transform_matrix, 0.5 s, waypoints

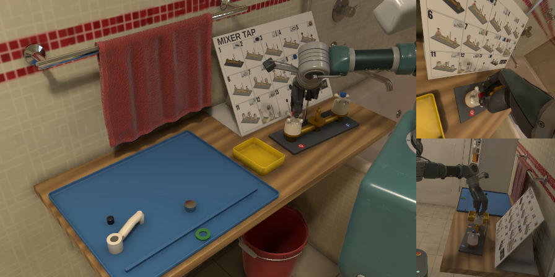R 418 -457 111, 0 0 -100, 42 -91 0, 8, tips 14 33 124, 24 58 125, 6 55 125, -10 43 56, -22 42 51. Base. Camera 49 486 698, 48 -67 -57, -81 -58 1
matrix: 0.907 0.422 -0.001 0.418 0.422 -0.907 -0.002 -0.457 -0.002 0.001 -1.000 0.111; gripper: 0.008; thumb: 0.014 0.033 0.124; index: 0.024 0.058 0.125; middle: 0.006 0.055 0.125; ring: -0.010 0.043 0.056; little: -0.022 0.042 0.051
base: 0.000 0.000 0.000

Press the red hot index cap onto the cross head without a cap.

matrix: 0.907 0.422 -0.001 0.418 0.422 -0.907 -0.002 -0.456 -0.002 0.001 -1.000 0.106; gripper: 0.000; thumb: 0.018 0.056 0.116; index: 0.021 0.045 0.119; middle: 0.006 0.047 0.122; ring: -0.011 0.043 0.056; little: -0.021 0.042 0.051
